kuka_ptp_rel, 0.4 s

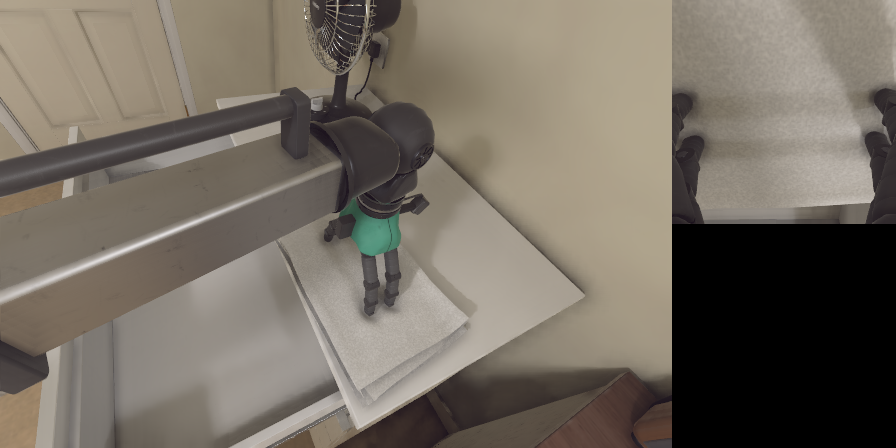R joints 78 143 202 0 -90 102, 226 -805 184, 0 0 -100, -100 -1 0, 126, tips 19 -74 146, 18 74 147, -18 74 147, -18 -75 146. Torso joints 790. Camera 13 -608 602, 55 -37 -75, -43 -89 12

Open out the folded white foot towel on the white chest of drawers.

PTP_REL {A1 -0.03, A2 -0.1, A3 -0.1, A4 -0.05, A5 0.01, A6 -0.05}
SET_torso({t1 29.2})
